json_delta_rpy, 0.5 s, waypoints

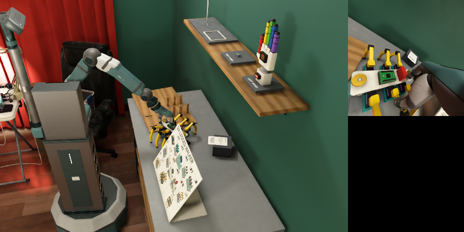R -85 -591 148, 0 0 -100, -26 -97 0, 38, tips 15 16 125, 15 93 127, 7 44 74. Base. Camera -1552 -529 1258, 81 -6 -58, -7 -100 0

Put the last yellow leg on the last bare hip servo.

{"arm": {"position": {"x": 0.0, "y": -0.3, "z": -5.2}, "rotation": {"roll": 0.2, "pitch": -0.1, "yaw": -0.4}, "grip": 0.40, "thumb": {"thumb_x": 0.0, "thumb_y": 3.6, "thumb_z": 0.0}, "index": {"index_x": 0.0, "index_y": 8.7, "index_z": -1.9}, "middle": {"middle_x": 0.0, "middle_y": 0.0, "middle_z": 0.1}}, "base": {"forward": 0.1, "left": 0.0, "turn_left": 0.0}}
